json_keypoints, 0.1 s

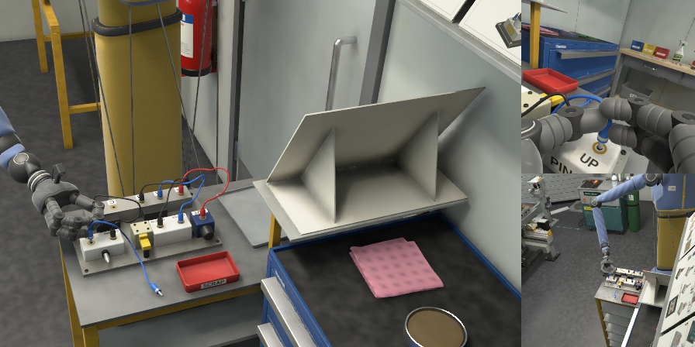R 771 -624 94, 97 19 -14, 21 -96 18, 0, tips 0 -12 161, 15 1 157, -15 11 162. Base. Camera 1937 -1088 1116, -63 52 -57, 60 80 6
{"arm": {"points": [654.0, -646.8, 110.7, 768.6, -614.8, 92.4, 772.8, -634.0, 95.9], "thumb": [0.0, -12.0, 160.8], "index": [15.2, 0.6, 157.0], "middle": [-15.2, 10.9, 162.1]}, "base": [0.0, 0.0, 0.000]}

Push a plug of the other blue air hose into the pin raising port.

{"arm": {"points": [654.5, -647.1, 105.8, 769.1, -615.0, 87.5, 773.3, -634.3, 91.0], "thumb": [0.0, -1.9, 153.4], "index": [15.2, 0.3, 156.6], "middle": [-15.2, -1.9, 155.8]}}
